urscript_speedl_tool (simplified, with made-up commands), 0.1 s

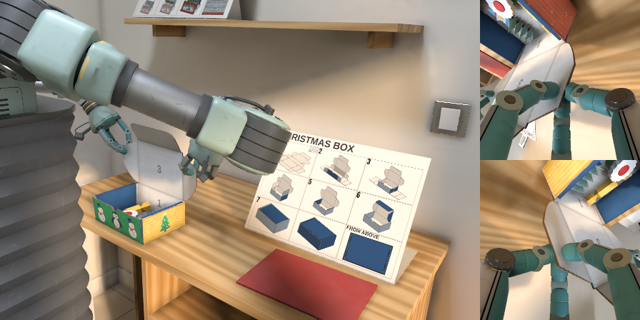R -110 366 1023, -36 75 56, -77 -58 28, 1, tips 0 -9 143, 9 5 142, -5 2 140. L -343 366 1209, 62 75 -23, -44 58 69, 1, tips 0 11 144, 8 -4 146, -5 0 144. Base. Camera 540, 1 31 95, 100 -3 0

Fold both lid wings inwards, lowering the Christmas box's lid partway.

right: speedl(in_tool([0.040, 0.017, -0.006, 0.20, -0.26, 0.44]), a=5)
right: rq_move(255)
right: set_thumb([0.000, 0.020, -0.010])
right: set_index([-0.019, -0.010, -0.020])
right: set_middle([0.021, -0.009, -0.020])
left: speedl(in_tool([0.036, -0.016, -0.007, -0.18, -0.41, -0.51]), a=5)
left: rq_move(240)
left: set_thumb([0.000, -0.020, -0.020])
left: set_index([-0.019, 0.021, -0.030])
left: set_middle([0.021, 0.011, -0.031])
set_base([0.000, 0.000, 0.00])
